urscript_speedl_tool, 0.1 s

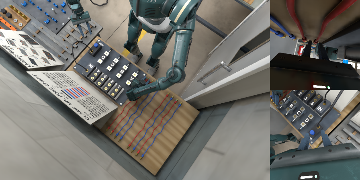R -315 1028 576, 18 79 -59, -96 0 -29, 39. L 79 1187 309, 49 61 62, -78 0 62, 23. Base. Camera 1208, 0 98 19, 100 0 0

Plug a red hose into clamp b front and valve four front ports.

speedl(in_tool([0.000, 0.000, 0.000, 0.00, 0.00, 0.00]), a=5) # right
rq_move(164) # right
speedl(in_tool([0.009, -0.008, 0.014, -0.07, -0.01, -0.05]), a=5) # left
rq_move(202) # left
set_base([0.000, 0.000, 0.00])
